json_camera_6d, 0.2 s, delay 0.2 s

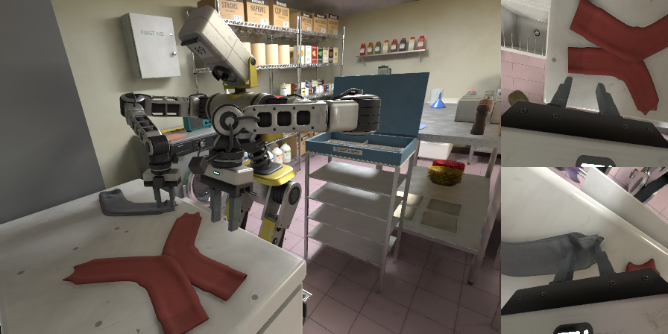R -294 126 868, 1 94 34, 100 -1 -1, 36. L -55 113 528, -5 97 22, -73 -19 66, 45. Base. Camera 1266, -6 -94 -34
{"right": {"position": [-0.294, 0.126, 0.868], "rotation": [0.003, -0.340, 0.940, 1.000, -0.008, -0.006], "gripper": 0.036}, "left": {"position": [-0.055, 0.113, 0.528], "rotation": [-0.684, 0.123, -0.719, -0.727, -0.186, 0.660], "gripper": 0.045}, "base": [0.000, 0.000, 0.000]}

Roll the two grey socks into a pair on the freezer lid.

{"right": {"position": [-0.294, 0.132, 0.870], "rotation": [0.003, -0.340, 0.940, 1.000, -0.008, -0.006], "gripper": 0.036}, "left": {"position": [-0.055, 0.112, 0.528], "rotation": [-0.684, 0.123, -0.719, -0.727, -0.186, 0.660], "gripper": 0.045}, "base": [0.000, 0.000, 0.000]}
